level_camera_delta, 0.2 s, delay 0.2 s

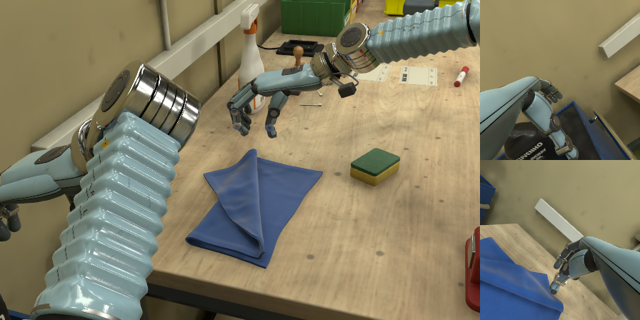R 17 475 935, -13 99 2, -98 -13 17, 36, tips 17 63 127, 25 115 127, 6 115 127, -11 116 123, -27 119 106. L -233 377 490, 0 100 0, 94 0 -34, 108, tips 16 -23 126, 25 -155 127, 6 -155 127, -11 -156 122, -28 -156 103. Camera 605, -2 50 86, 100 4 0

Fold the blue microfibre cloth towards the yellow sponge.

R472506532502493503501t499500501i500500500m500501500r500500500l500500499 L500500500
